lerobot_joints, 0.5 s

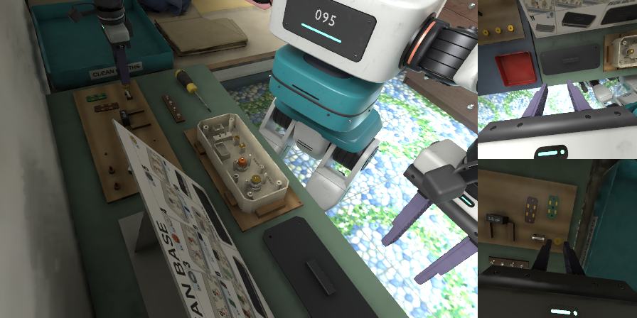R joints 87 87 -88 108 -91 89 -140, 374 -460 35, 0 0 -100, -33 -94 0, 31. L joints 114 64 -94 98 103 -106 16, 438 360 189, 0 0 -100, -33 -94 0, 50. Torso joints 283. Base. Camera 765 289 583, -54 -40 -74, -67 74 9
{"right_j1.pos": 87.1, "right_j2.pos": 86.8, "right_j3.pos": -87.9, "right_j4.pos": 108.1, "right_j5.pos": -90.5, "right_j6.pos": 89.3, "right_j7.pos": -139.5, "right_grip.pos": 24, "left_j1.pos": 113.9, "left_j2.pos": 63.7, "left_j3.pos": -93.8, "left_j4.pos": 97.7, "left_j5.pos": 103.0, "left_j6.pos": -106.0, "left_j7.pos": 16.2, "left_grip.pos": 39, "t1.pos": 282.9, "forward.pos": 0.0, "left.pos": 0.0, "turn_left.pos": 0.0}

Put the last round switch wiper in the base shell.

{"right_j1.pos": 86.3, "right_j2.pos": 86.8, "right_j3.pos": -88.3, "right_j4.pos": 108.2, "right_j5.pos": -91.1, "right_j6.pos": 88.1, "right_j7.pos": -139.4, "right_grip.pos": 24, "left_j1.pos": 113.9, "left_j2.pos": 63.7, "left_j3.pos": -93.8, "left_j4.pos": 97.7, "left_j5.pos": 103.0, "left_j6.pos": -106.0, "left_j7.pos": 16.2, "left_grip.pos": 39, "t1.pos": 282.9, "forward.pos": 0.0, "left.pos": 0.0, "turn_left.pos": 0.0}
